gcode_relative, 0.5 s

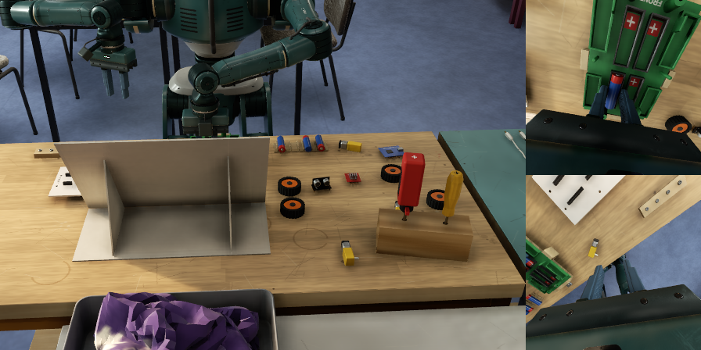R 321 -251 172, 0 0 -100, -43 -91 0, 35. L 469 -19 60, 0 0 -100, 1 100 0, 23. Base. Camera 1807 39 844, -84 5 -54, 6 100 0

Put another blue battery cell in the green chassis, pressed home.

T2 G91 G1 X-0.5 Y1.7 Z24.1
